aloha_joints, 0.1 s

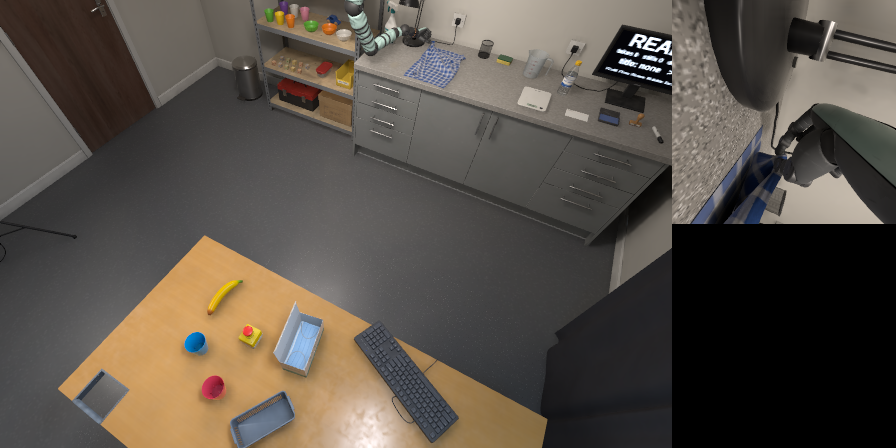R joints -76 24 77 32 -30 -81, 324 614 108, 90 11 -43, -13 99 0, 0, tips 15 39 123, 21 56 124, 5 44 65, -12 42 58, -28 39 53. Torso joints 317. Base. Camera 1042 -2018 1442, -30 51 -80, 87 50 0
[-1.332, 0.424, 1.346, 0.557, -0.517, -1.405, 0.00, 0.015, 0.039, 0.123, 0.021, 0.056, 0.124, 0.005, 0.044, 0.065, -0.012, 0.042, 0.058, -0.028, 0.039, 0.053, 0.317, 0.000, 0.000, 0.000]

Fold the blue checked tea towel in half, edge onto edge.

[-1.332, 0.424, 1.346, 0.557, -0.517, -1.405, 0.24, 0.015, 0.019, 0.124, 0.023, 0.073, 0.126, 0.005, 0.044, 0.072, -0.012, 0.040, 0.066, -0.027, 0.038, 0.058, 0.317, 0.000, 0.000, 0.000]
